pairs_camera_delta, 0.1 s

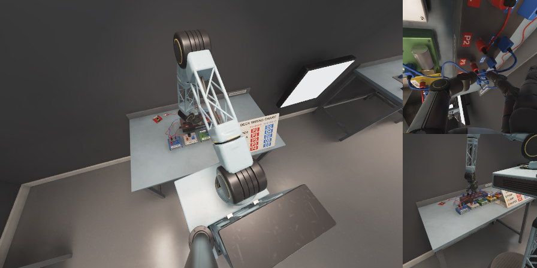R -12 -128 1173, 34 2 94, -43 -89 18, 21, tips 0 4 167, 30 126 156, 0 48 178, -30 125 156. Camera 1892, 0 -53 -85

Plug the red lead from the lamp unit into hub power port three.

position x=+1 y=-1 z=+0 rotation rx=-0.7 ry=+0.6 rz=+0.0 grip=+4 thumb thumb_x=+0 thumb_y=-14 thumb_z=+5 index index_x=+0 index_y=+1 index_z=-1 middle middle_x=+0 middle_y=-2 middle_z=+0 ring ring_x=+0 ring_y=+0 ring_z=-1
